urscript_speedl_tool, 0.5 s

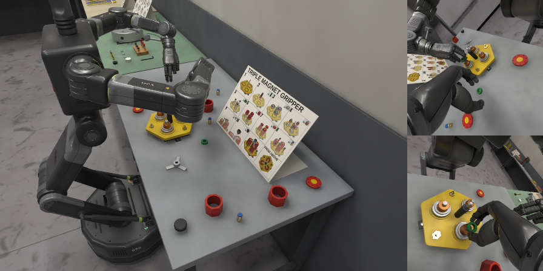R -104 673 1001, 0 100 0, -93 0 37, 22, tips 15 26 124, 24 64 126, 6 63 125, -10 42 56, -22 42 51. L -177 635 1210, 0 100 0, -15 0 99, 46, tips 15 -17 124, 24 -77 126, 6 -77 126, -10 -40 66, -21 -39 59. Base. Camera 1597, 0 65 76, 100 0 0

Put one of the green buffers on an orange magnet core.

speedl(in_tool([0.000, 0.000, 0.020, 0.00, 0.00, 0.00]), a=5) # right
rq_move(234) # right
set_thumb([0.000, 0.000, 0.000]) # right
set_index([0.000, 0.000, 0.000]) # right
set_middle([0.000, 0.000, 0.000]) # right
set_ring([0.000, 0.000, 0.000]) # right
set_little([0.000, 0.000, 0.000]) # right
speedl(in_tool([0.000, 0.000, 0.000, 0.00, 0.00, 0.00]), a=5) # left
rq_move(133) # left
set_thumb([0.000, 0.000, 0.000]) # left
set_index([0.000, 0.000, 0.000]) # left
set_middle([0.000, 0.000, 0.000]) # left
set_ring([0.000, 0.000, 0.000]) # left
set_little([0.000, 0.000, 0.000]) # left
set_base([0.000, 0.000, 0.000])
